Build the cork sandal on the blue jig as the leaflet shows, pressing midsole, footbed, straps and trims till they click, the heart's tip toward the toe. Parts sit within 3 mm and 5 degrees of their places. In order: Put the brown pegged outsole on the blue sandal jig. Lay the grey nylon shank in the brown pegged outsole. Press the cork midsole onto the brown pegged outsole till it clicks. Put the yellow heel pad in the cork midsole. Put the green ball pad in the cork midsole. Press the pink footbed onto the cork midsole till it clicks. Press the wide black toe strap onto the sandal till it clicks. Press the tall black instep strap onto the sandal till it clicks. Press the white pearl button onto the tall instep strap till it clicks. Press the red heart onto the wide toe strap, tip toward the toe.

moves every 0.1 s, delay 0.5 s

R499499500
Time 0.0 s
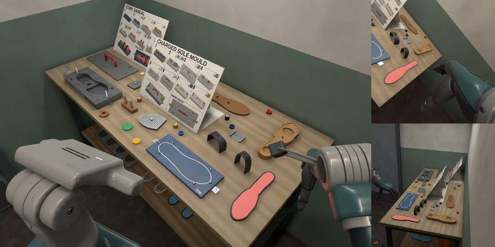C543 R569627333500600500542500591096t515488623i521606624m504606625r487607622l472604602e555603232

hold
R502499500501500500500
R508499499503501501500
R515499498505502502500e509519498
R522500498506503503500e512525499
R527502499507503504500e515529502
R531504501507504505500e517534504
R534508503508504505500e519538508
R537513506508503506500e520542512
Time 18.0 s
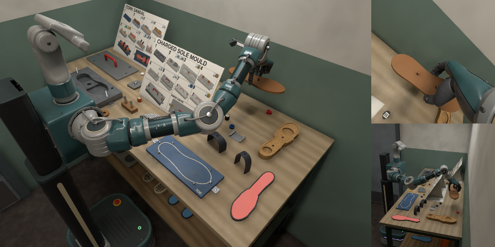C543 R572647482497600502559500580060t515509624i524583625m507586625r490543556l478541551e515635402

R498495500e500496502
R498488499e500489501
R498480500e500481502
R498474500e499476503
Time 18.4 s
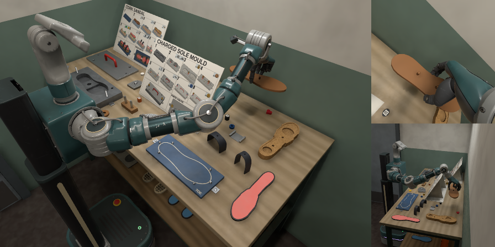C543 R572644481497600501560500580060t515509624i524583625m507586625r490543556l478541551e515633402

R498469500e499472505
R498472500e499474504
R498476500e499477503
R498481500e500481501
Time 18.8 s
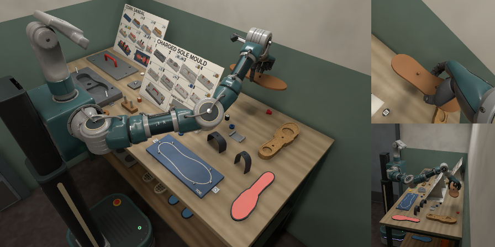C543 R572641481497600501560500580060t515509624i524583625m507586625r490543556l478541551e515632402

R498479499e500480501
R498478499e500479502
R498479499e500480502
R498478500e500479502
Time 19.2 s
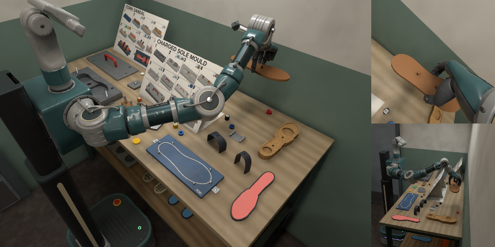C543 R572630481497600501560501580060t515509624i524583625m507586625r490543556l478541551e515621403

R498476500e500476502
R498476500t504537492l500501500e500476502
R497482500e500481499
R498490500e500489500
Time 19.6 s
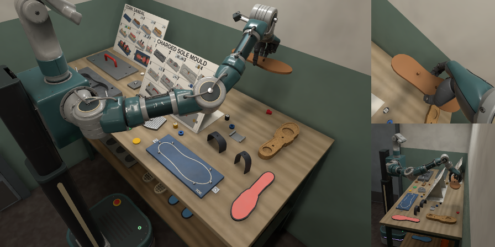C543 R572622481497600501560501580060t515509624i524583625m507586625r490543556l478541551e515613403

hold
hold
hold
hold
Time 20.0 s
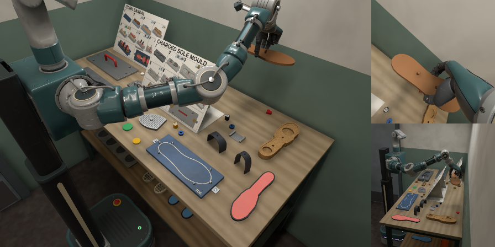C543 R572613481497600501560500580060t516509624i524583625m507586625r490543556l478542551e515604403

hold
B496501495
B487504484
B474509467
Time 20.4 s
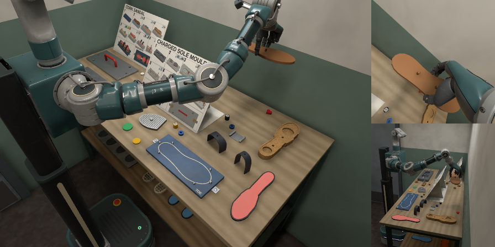C543 R573612481497600501560501580060t517509624i524583625m507586625r490543556l478542551e515602402

B462514450
B451518437
B445521429
Rt501537492 B442523426
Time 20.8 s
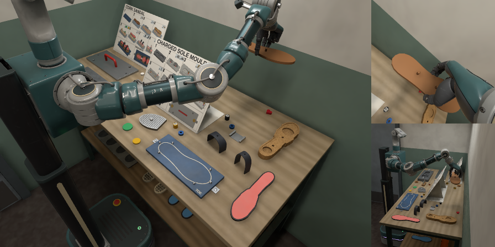C543 R573612480497600501560500580060t517509624i524583625m507586625r490543556l478542551e515602402

B443523426
B446521430
B453518439
B463514451
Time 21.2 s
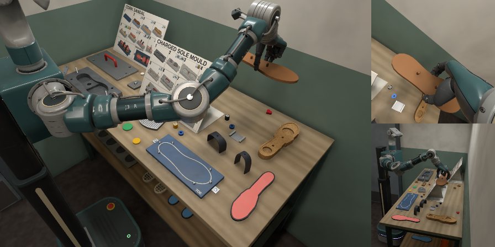C543 R566612445498600502571500570060t517509624i524583625m507586625r490543556l478542551e501602379

B475509467
B489504484
hold
hold
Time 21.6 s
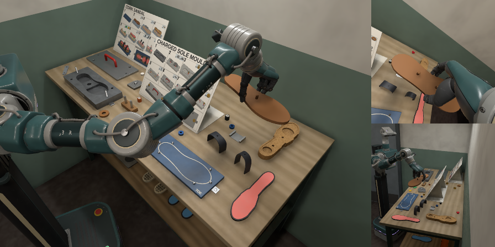C543 R547612399498600502584500554060t516509624i524583625m507586625r490543556l478542551e470601349

hold
hold
hold
hold
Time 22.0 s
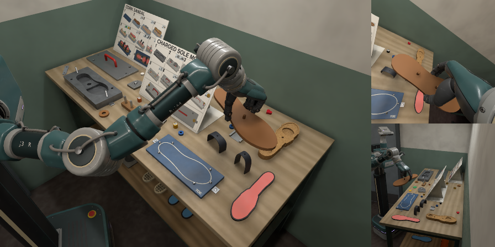C543 R537612382498600503588500547060t515509624i524583625m507586625r490543556l478542551e453601336

hold
hold
hold
hold
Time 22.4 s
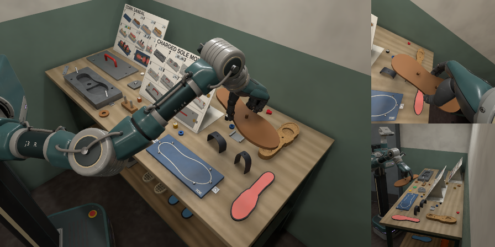C543 R539612383498600503588500547060t515509624i524583625m507586625r490543556l478542551e453602336

R489507504500498500500
R480517508500496500500
R471529513500493500500t504537492m498482497
R465534516500491500500
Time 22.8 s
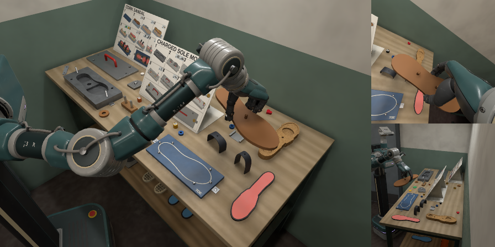C543 R538612383498600502588500547060t515509624i524583625m507586625r490543556l478542551e453602336

R461538518500490500500
R459539519500490500500
R459540519500490500500
R459540519500490501500e487521481
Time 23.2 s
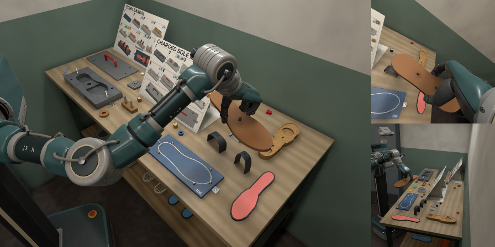C543 R535615384498600502587500550060t515510624i524583625m507586625r490543556l478542551e452605333

R460540518500490501500t501537492e486518481
R461541518500490500500
R464544516500491500500
R469547514500492500500
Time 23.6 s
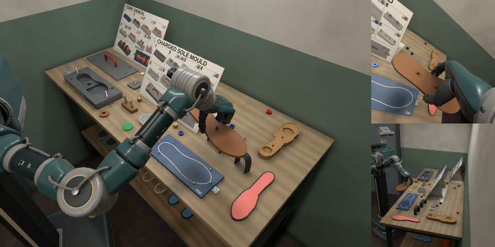C543 R518633391499600502579500562060t517509624i524583625m506586625r490543556l478542551e448617323

R477552510500494501500
R485554507
R492551503500499500500
R496543502
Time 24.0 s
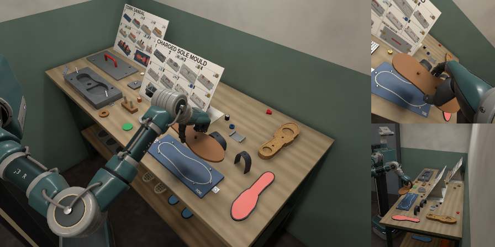C543 R502650398499600501569500572060t516509624i524583625m506586626r490543556l478542551e443625315

R498528501
R499514501
R499504500
Rt501537492m500482497
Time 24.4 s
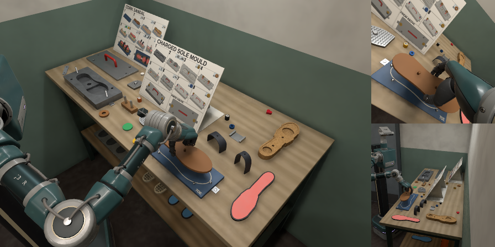C543 R494671402497600501564501577060t516509624i524583625m506586626r490543556l478542551e439633312

hold
hold
R499499501
R500501502500499499500
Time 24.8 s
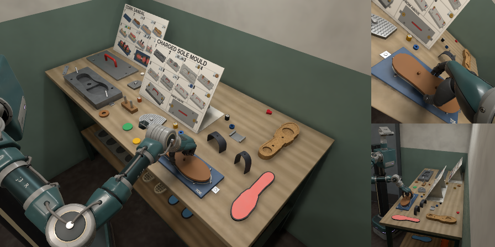C543 R494682402498600502564500577060t516509624i524583625m506586626r490543556l478542551e436638312

R500503503499499497500
R500504504498500497500
R499503504499500497500
R499504502
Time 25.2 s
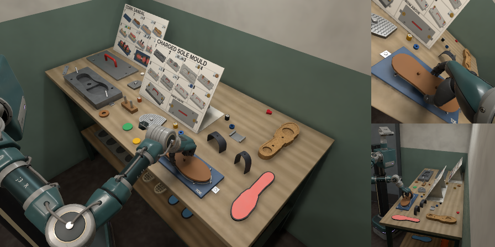C543 R494682402498600502564500577060t515510624i524583625m507586626r490543556l478542551e436639312

R499505500
R499505500
R499505501
R498505501499500500500
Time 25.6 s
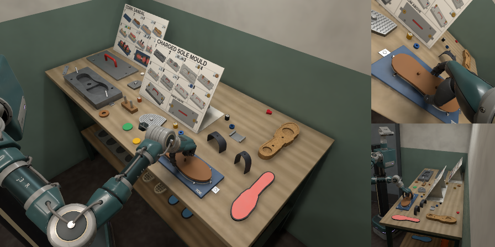C543 R494683402500600500564500577060t515510624i524583625m507586626r490543556l478542551e436639313

R498505501
R499499501500500500500
hold
R499499500
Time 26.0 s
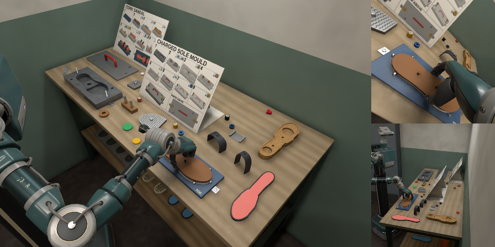C543 R495686403502600500564499577060t515510624i524583625m507586626r490543556l478542551e436640313

hold
hold
hold
hold
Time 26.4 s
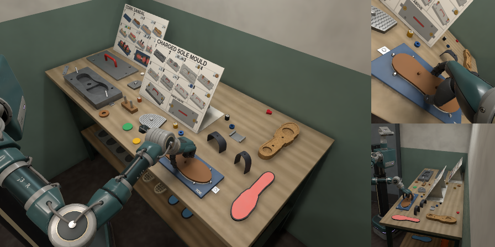C543 R495686403502600500564499577060t515510624i524583625m506586626r490543556l478542551e436641313

R498500500
R498502500
R498504501
R498506501
R499499500
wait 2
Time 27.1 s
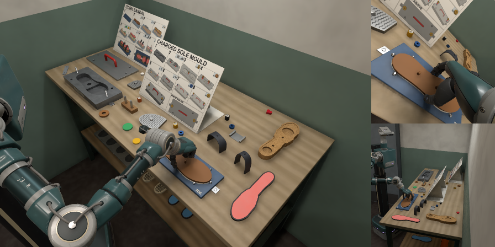C543 R495687403502600500564499577060t515510624i524584625m506586626r490543556l478542551e436641313

hold
hold
hold
R498499502500501500500
